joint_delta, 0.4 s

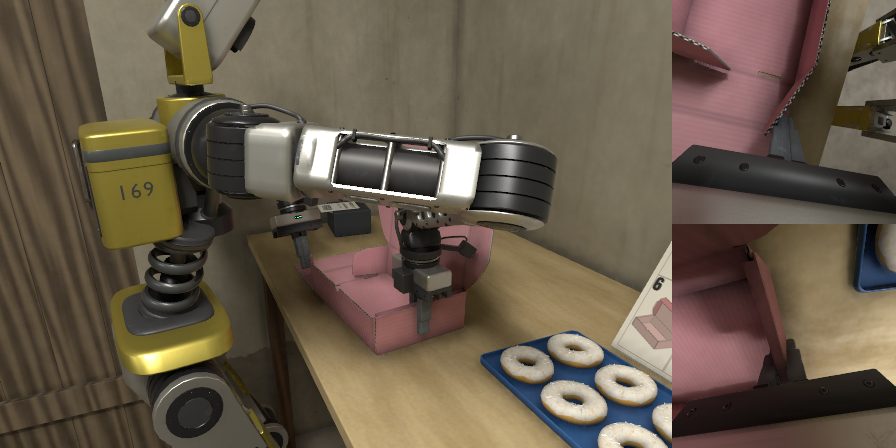R joints 84 50 -112 121 -108 69 -102, 341 -185 33, 0 0 -100, -6 -100 0, 9. L joints 45 70 -76 131 75 -57 -36, 279 164 41, -2 -44 -90, -100 5 0, 0. Torso joints 425. Base. Camera -119 -773 477, 43 84 -32, 88 -47 -5

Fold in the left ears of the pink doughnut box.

R498498498498496498498491 L571366484437484382575501 T501 B500500500
